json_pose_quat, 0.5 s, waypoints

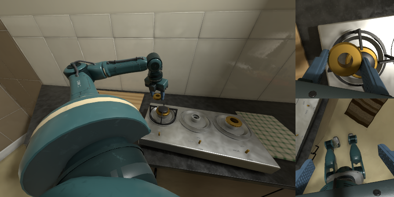R 403 -107 479, 0 0 -100, 0 -100 0, 110. L 357 460 186, 24 13 -96, 43 -90 -1, 54. Base. Head 60 34. Camera 73 77 494, 41 72 -56, 87 -50 0
{"right": {"position": [0.403, -0.107, 0.479], "rotation": [0.000, 1.000, -0.001, 0.000], "gripper": 0.110}, "left": {"position": [0.357, 0.460, 0.186], "rotation": [0.036, -0.966, -0.220, -0.133], "gripper": 0.054}, "base": [0.000, 0.000, 0.000], "head": [1.051, 0.599]}

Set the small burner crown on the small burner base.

{"left": {"position": [0.475, 0.315, 0.175], "rotation": [0.013, -0.986, -0.089, -0.138], "gripper": 0.046}}
